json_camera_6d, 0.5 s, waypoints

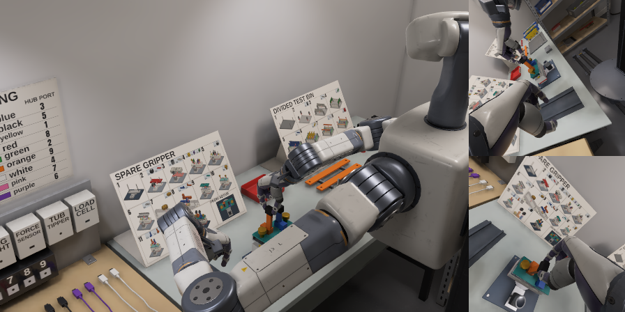R 103 151 1488, 2 87 49, -73 -33 61, 9, tips 16 30 124, 15 63 125, 7 45 63, -10 43 56, -22 41 51. L -46 283 1297, 0 87 50, -66 37 -65, 25, tips 15 -19 124, 15 -74 125, 6 -44 74, -10 -40 66, -21 -39 60. Base. Camera 1059, 0 -87 -50
{"right": {"position": [0.103, 0.151, 1.488], "rotation": [-0.688, 0.371, -0.624, -0.726, -0.326, 0.606], "gripper": 0.009, "thumb": [0.016, 0.030, 0.124], "index": [0.015, 0.063, 0.125], "middle": [0.007, 0.045, 0.063], "ring": [-0.010, 0.043, 0.056], "little": [-0.022, 0.041, 0.051]}, "left": {"position": [-0.046, 0.283, 1.297], "rotation": [0.753, 0.330, -0.570, -0.659, 0.374, -0.653], "gripper": 0.025, "thumb": [0.015, -0.019, 0.124], "index": [0.015, -0.074, 0.125], "middle": [0.006, -0.044, 0.074], "ring": [-0.010, -0.040, 0.066], "little": [-0.021, -0.039, 0.060]}, "base": [0.000, 0.000, 0.000]}

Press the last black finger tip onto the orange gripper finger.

{"right": {"position": [0.102, 0.153, 1.488], "rotation": [-0.688, 0.371, -0.624, -0.726, -0.326, 0.606], "gripper": 0.000, "thumb": [0.019, 0.062, 0.110], "index": [0.021, 0.030, 0.109], "middle": [0.007, 0.045, 0.063], "ring": [-0.010, 0.043, 0.055], "little": [-0.021, 0.041, 0.052]}, "left": {"position": [-0.046, 0.283, 1.297], "rotation": [0.753, 0.330, -0.570, -0.659, 0.374, -0.653], "gripper": 0.025, "thumb": [0.015, -0.019, 0.124], "index": [0.015, -0.074, 0.125], "middle": [0.006, -0.044, 0.074], "ring": [-0.010, -0.040, 0.066], "little": [-0.022, -0.039, 0.059]}, "base": [0.000, 0.000, 0.000]}
